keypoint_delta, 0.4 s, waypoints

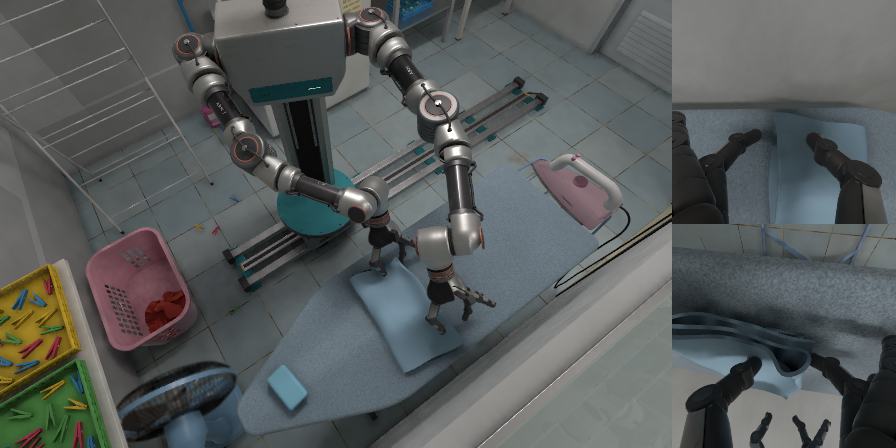R 96 1000 402, 24 82 -51, 75 17 63, 51, tips 0 -35 145, 23 102 129, 0 33 147, -23 99 132. L 232 945 223, 26 79 -56, -88 -3 -47, 50, tips 0 35 145, 23 -102 129, 0 -33 147, -23 -103 129. Base. Camera 1913, -6 88 47, 100 7 0

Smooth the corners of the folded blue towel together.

R491500496500499501500499501t500500500i500500500m500500499r500503497 L500500500t500500500i500500500m500500500r500500500 B500500500
